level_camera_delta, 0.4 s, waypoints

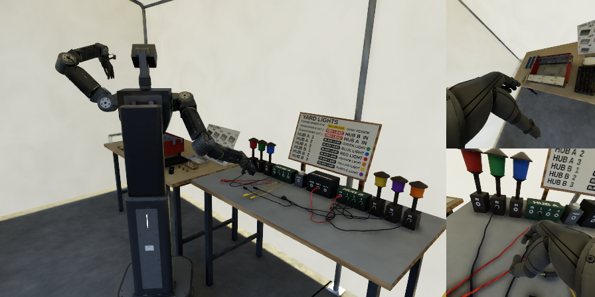R 150 678 1755, -21 85 48, 92 1 40, 15, tips 14 20 90, 14 59 91, 5 36 62, -8 34 56, -18 33 50. L -752 105 2052, 0 100 0, 6 0 -100, 81, tips 13 10 103, 18 -89 104, 3 -90 105, -11 -90 102, -24 -88 86. Base. Camera 1570, 0 28 96, 100 0 0

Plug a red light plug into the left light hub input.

R443512506501441499501t500500500i501501500m500500500l500500500 L500500500500500500500 B500500500
